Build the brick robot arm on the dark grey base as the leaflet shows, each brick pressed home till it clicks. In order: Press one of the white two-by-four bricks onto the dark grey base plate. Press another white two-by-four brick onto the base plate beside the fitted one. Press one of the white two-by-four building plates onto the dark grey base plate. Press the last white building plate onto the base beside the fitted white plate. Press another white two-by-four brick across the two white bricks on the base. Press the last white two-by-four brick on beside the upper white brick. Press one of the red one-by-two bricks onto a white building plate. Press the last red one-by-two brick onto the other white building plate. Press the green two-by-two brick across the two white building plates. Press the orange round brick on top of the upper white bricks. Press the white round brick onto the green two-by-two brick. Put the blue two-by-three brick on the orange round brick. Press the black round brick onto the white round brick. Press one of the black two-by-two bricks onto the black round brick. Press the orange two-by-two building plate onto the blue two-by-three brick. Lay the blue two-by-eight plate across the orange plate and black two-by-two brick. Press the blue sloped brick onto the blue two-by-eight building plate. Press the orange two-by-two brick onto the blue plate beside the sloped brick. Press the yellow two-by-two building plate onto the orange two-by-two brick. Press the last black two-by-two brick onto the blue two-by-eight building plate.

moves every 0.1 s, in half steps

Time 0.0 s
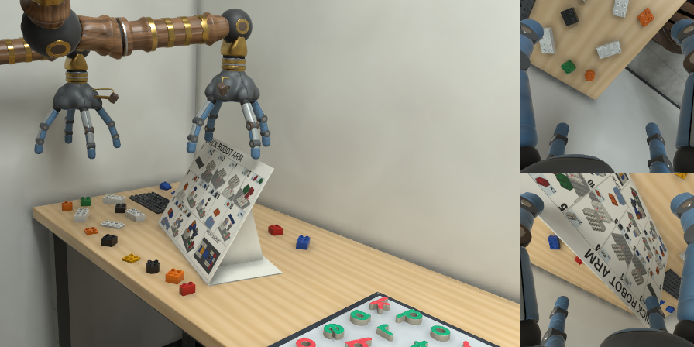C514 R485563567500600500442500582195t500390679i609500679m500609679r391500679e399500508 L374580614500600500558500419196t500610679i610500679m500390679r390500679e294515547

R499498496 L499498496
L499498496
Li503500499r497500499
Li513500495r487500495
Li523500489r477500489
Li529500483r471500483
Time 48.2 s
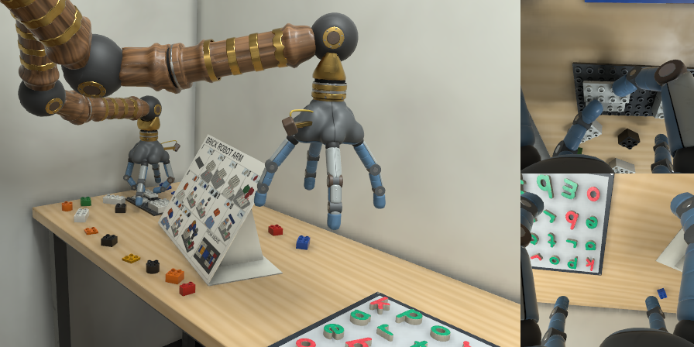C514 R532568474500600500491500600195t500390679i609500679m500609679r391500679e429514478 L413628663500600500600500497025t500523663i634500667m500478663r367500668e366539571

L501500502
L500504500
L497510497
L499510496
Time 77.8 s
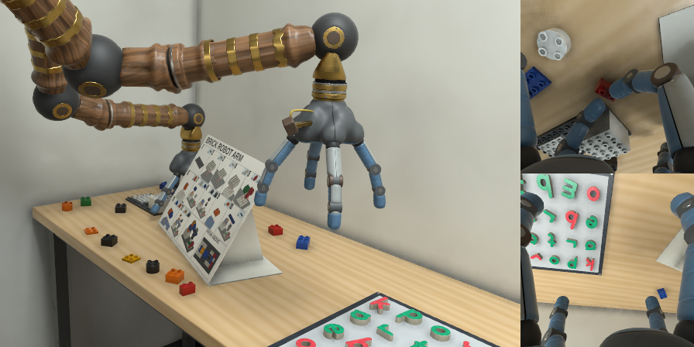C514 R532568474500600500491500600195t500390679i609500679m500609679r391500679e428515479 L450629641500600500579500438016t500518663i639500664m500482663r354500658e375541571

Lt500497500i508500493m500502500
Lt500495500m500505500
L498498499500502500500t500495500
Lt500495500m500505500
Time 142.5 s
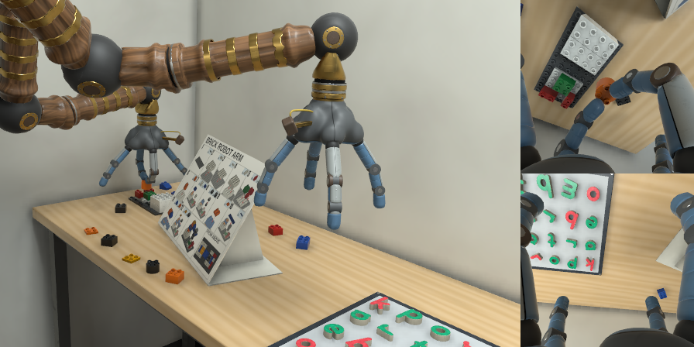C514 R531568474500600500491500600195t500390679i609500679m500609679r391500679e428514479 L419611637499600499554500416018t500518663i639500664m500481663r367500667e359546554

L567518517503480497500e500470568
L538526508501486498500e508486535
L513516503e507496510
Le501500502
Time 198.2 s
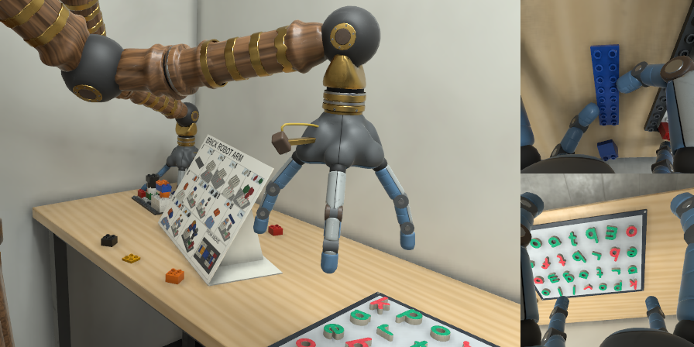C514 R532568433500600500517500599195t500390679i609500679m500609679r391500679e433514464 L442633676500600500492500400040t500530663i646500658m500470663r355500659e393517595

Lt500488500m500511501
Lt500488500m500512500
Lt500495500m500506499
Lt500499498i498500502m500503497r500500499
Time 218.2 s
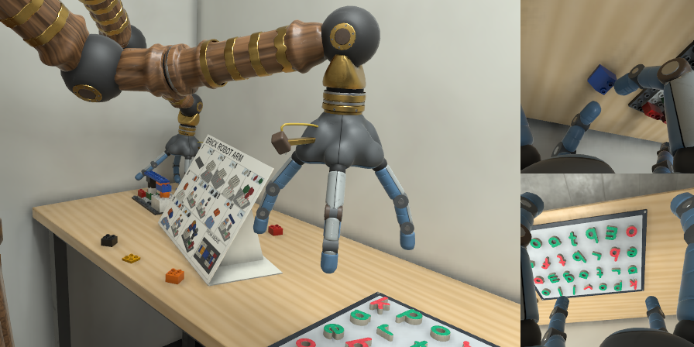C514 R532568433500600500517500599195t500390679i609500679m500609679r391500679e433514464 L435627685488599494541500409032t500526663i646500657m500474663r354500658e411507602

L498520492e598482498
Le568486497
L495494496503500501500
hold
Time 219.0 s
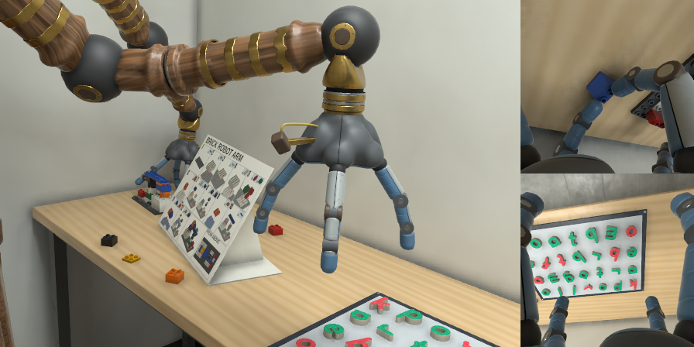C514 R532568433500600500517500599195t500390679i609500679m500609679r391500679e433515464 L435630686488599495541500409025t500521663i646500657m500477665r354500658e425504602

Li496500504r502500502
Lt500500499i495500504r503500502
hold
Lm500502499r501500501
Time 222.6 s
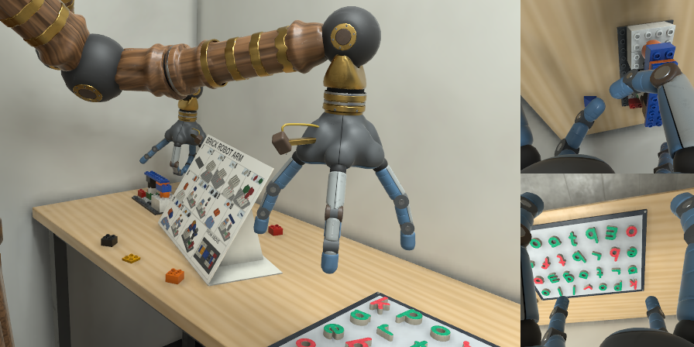C514 R532568433500600500517500599195t500390679i609500679m500609679r391500679e433514464 L442609659493600503465500406016t500518663i646500657m500482663r354500658e369511592

L500514516497568495500e515506503
L495518531495568496500e520488518
L486516550496570498500
L481518562498568497500
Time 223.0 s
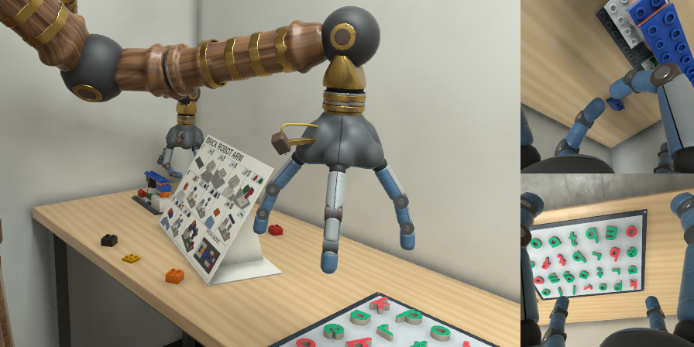C514 R532568433500600500517500599195t500390679i609500679m500609679r391500679e433514464 L441614666497600502422499438016t500518663i646500657m500482663r354500658e372509595

L477518572498564497500
L474516574498558497500
L475512564499548498500
L481512546500536500500
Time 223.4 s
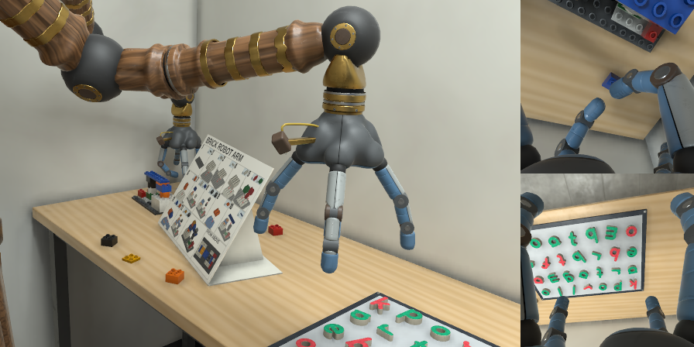C514 R532568433500600500517500599195t500390679i609500679m500609679r391500679e433514464 L437618682500600500403500478016t500518663i646500657m500482663r354500658e383504602

L489508525500522500500
hold
L495496499
hold
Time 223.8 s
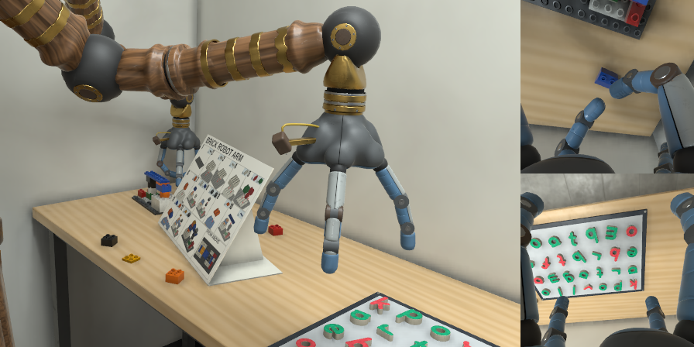C514 R532568433500600500517500599195t500390679i609500679m500609679r391500679e433514464 L435619685500600499401500487016t500518663i646500657m500482663r354500658e388503603

hold
hold
hold
L499500498
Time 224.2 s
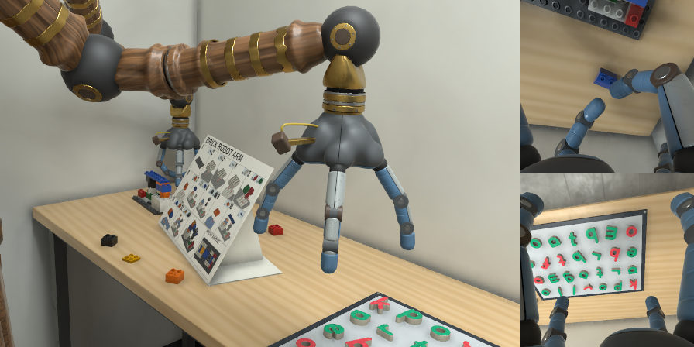C514 R532568433500600500517500599195t500390679i609500679m500609679r391500679e433514464 L435619685500600500401500487016t500518663i646500657m500482663r354500658e388503603

hold
hold
L496518498
L499540498
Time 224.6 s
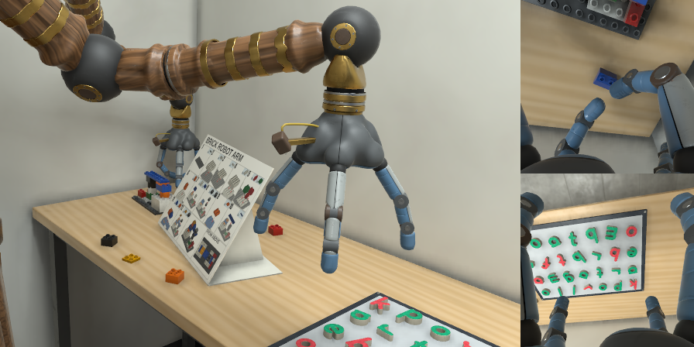C514 R532568433500600500517500599195t500390679i609500679m500609679r391500679e433514464 L435621686500600500401500487016t500518663i646500657m500482663r354500658e390504603

L501544497
L498534497
L498516497
hold
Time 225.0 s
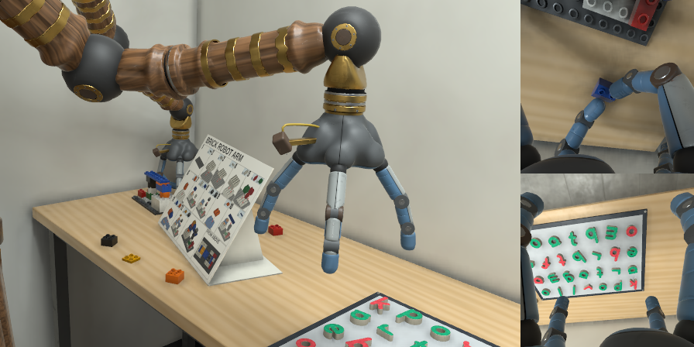C514 R532568433500600500517500599195t500390679i609500679m500609679r391500679e433514464 L435630686500600499401500487016t500518663i646500657m500482663r354500658e398507603

L495496496502500499500
Lt500497500m500503500
Lt500495500m500505500
Lt500495500m500505500
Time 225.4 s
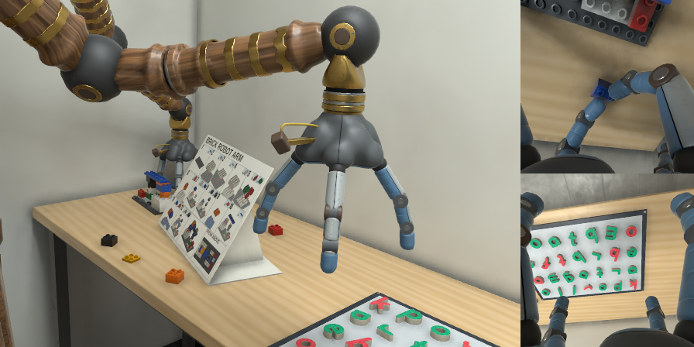C514 R531568433500600500517500599195t500390679i609500679m500609679r391500679e433514464 L435630686500600500401500487011t500515663i646500657m500485663r354500658e397507602

Lt500495500m500505500
Lt500495500m500505500
L498496497t500495500m500506500
Lt500500499m500502498
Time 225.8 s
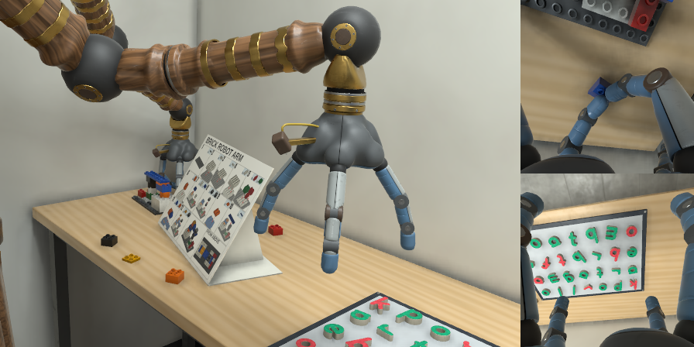C514 R532568433500600500517500599195t500390679i609500679m500609679r391500679e433514464 L435630686500600500401500487002t500510664i646500657m500489665r354500658e397507602

Lt500499498i497500502r502500502
Li496500504r504500504
Lr505500504
Lt500499499i496500503r503500502
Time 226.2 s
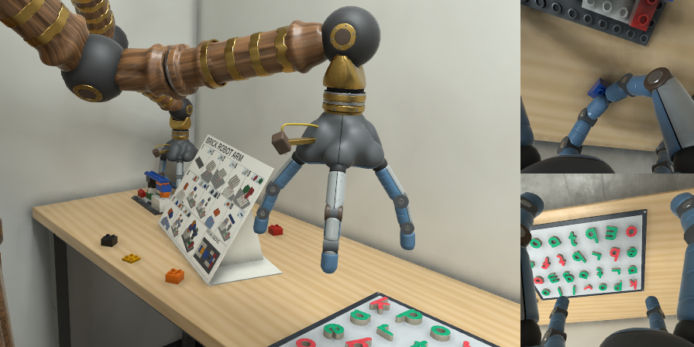C514 R532568433500600500517500599195t500390679i609500679m500609679r391500679e433514464 L435630686500600500401500487003t500511663i643500660m500489663r358500661e398507602

Li498500502r501500501
Li499500501r501500501
Li499500501r502500502
L497494495i500500499r501500500
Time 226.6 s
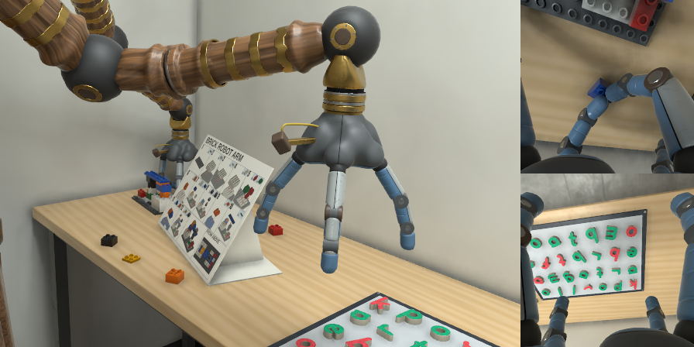C514 R532568433500600500517500599195t500390679i609500679m500609679r391500679e433514464 L435630686500600500401500487003t500511663i640500663m500489663r360500663e398507602

hold
Li499500500r501500500
hold
hold
L504474495500496500500t500498498i498500502m500503498r501500502
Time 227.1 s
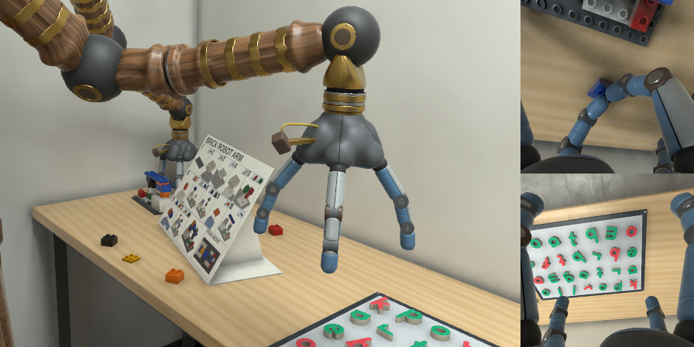C514 R532568433500600500517500599195t500390679i609500679m500609679r391500679e433514464 L435629685500600500401500487003t500511663i639500663m500489663r361500663e397507602

L510450489500490500500i497500503r503500503
L525430476500478500500i496500503r505500504
L542418461500466500500i496500503r501500500e455500491
L557416450499456498500i497500502e472526477
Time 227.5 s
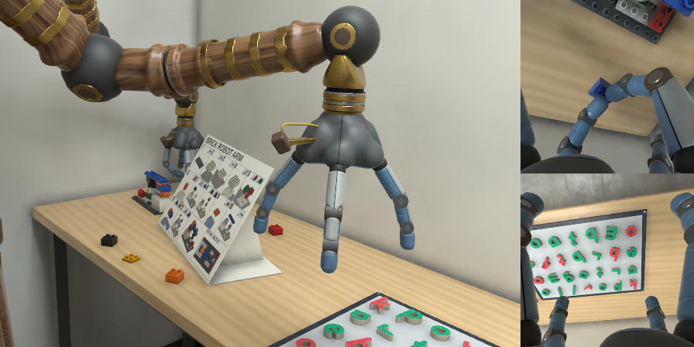C514 R531568433500600500517500599195t500390679i609500679m500609679r391500679e433514464 L441615681500600501404500471003t500511663i635500666m500489663r368500669e384505602

L561422443499448498500i498500502e488530479
L557430439497440499500e493522483
L549436437497436499500e494520485
L532444437497434499500e491524480
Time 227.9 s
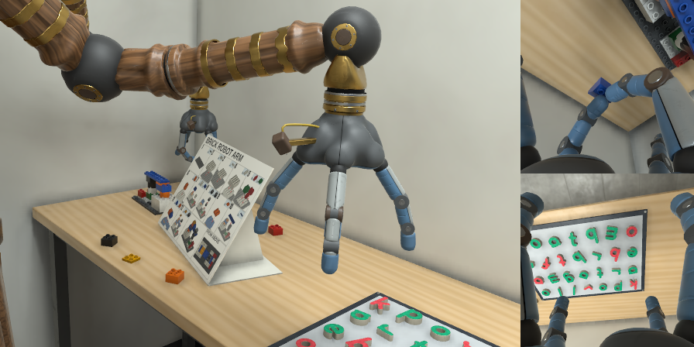C514 R532568433500600500517500599195t500390679i609500679m500609679r391500679e434514464 L454599668500600501426501432003t500511663i634500668m500489663r367500668e379511596

L516450440497432499500i500500499r494500496e490526476
L494460446497432499500
L475470450498432501500i499500500
L457480455498432501500e469526463
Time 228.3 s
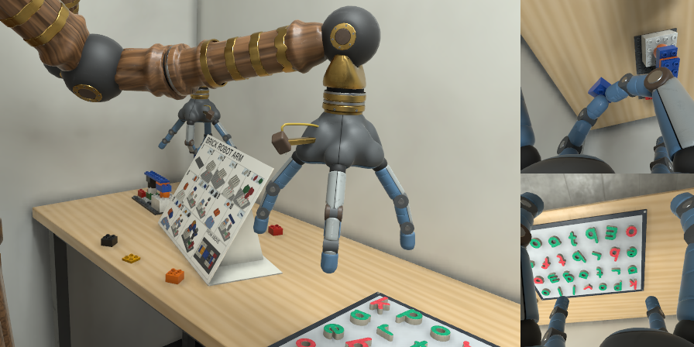C514 R532568433500600500517500599195t500390679i609500679m500609679r391500679e433514464 L454590656500600501471501404003t500511663i633500667m500489663r362500665e373518588

L440488461497432499500e463528457
L422502470497432499500
L407518476497434499500
L404536482498440501500
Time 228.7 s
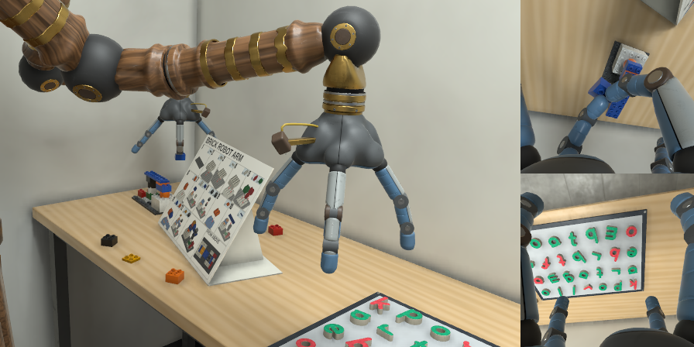C514 R532568433500600500517500599195t500390679i609500679m500609679r391500679e433514464 L438591649501600501522501403003t500511663i632500668m500489663r362500664e363526575

L414550488498450501500
L443552494498466501500
L473546497499482503500
L490526499501494502500
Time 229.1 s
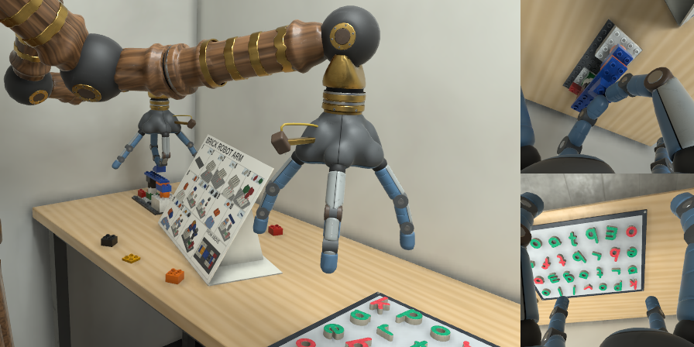C514 R531568433500600500517500599195t500390679i609500679m500609679r391500679e434514464 L425601648500600500548500413003t500511663i632500668m500489663r362500664e361532565

hold
hold
hold
L497498499500498500500
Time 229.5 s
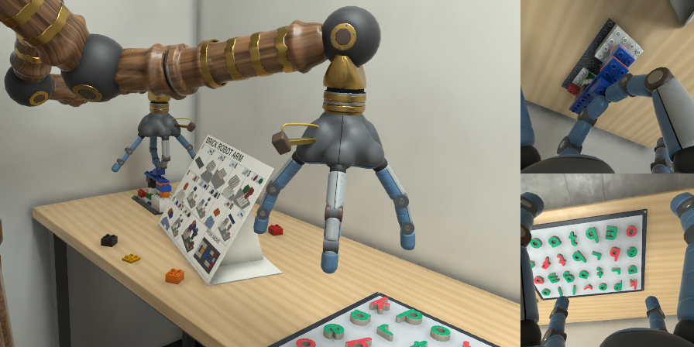C514 R532568433500600500517500599195t500390679i609500679m500609679r391500679e434514464 L424603648500600500549500413003t500511663i632500668m500489663r362500664e361532564

L497500502500496500500
L497504502
L498504501
L499504498
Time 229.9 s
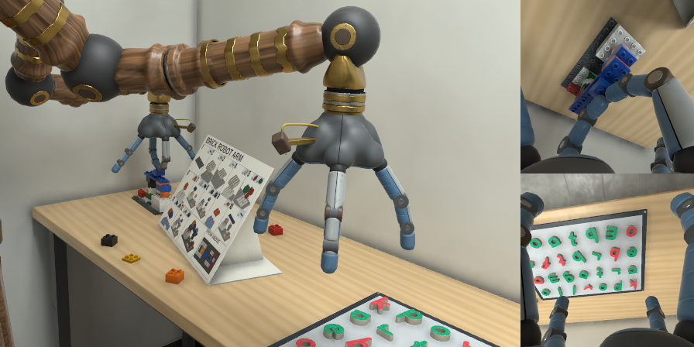C514 R532568433500600500517500599195t500390679i609500679m500609679r391500679e434514464 L424603649500600500550500414003t500511663i632500668m500489663r362500664e362532565

L499504498
L497502499
L495500499
L496500498
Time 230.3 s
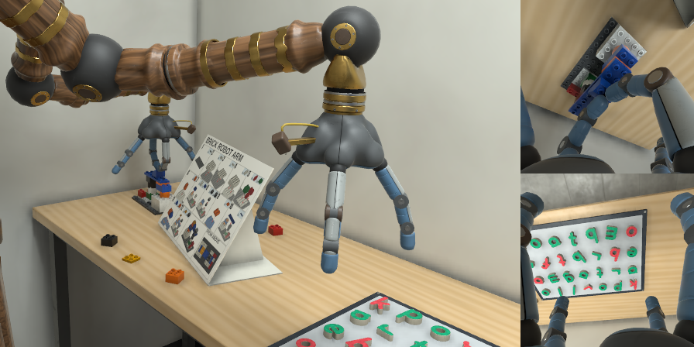C514 R532568433500600500517500599195t500390679i609500679m500609679r391500679e434514464 L424604649500600500550500414003t500511663i632500668m500489663r362500664e362532565

L500502496
L501510497
L497518499
L497516499
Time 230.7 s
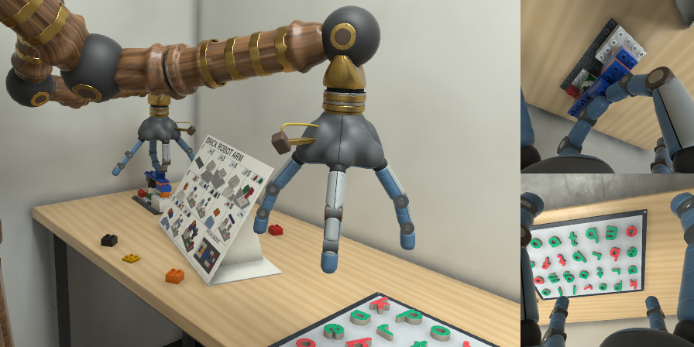C514 R532568433500600500517500599195t500390679i609500679m500609679r391500679e434514464 L424606649500600501550500414003t500511662i632500668m500489662r362500664e362533564

hold
hold
hold
L497500499
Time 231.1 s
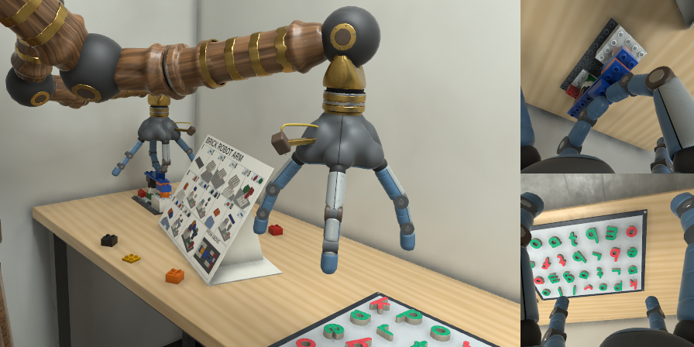C514 R532568433500600500517500599195t500390679i609500679m500609679r391500679e433514464 L424606649500600501550501414003t500512662i632500668m500489661r362500664e362533565

L497486499
L497486499
hold
L498496497t500498499m500504497r501500500
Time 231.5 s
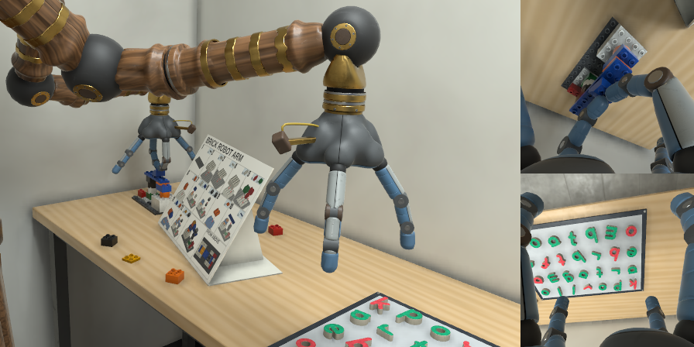C514 R532568433500600500517500599195t500390679i609500679m500609679r391500679e434514464 L424604649500600500550500414003t500511662i632500668m500489663r362500664e362532565

L499498498
L497500499r502500501
Lr504500503
L496500498
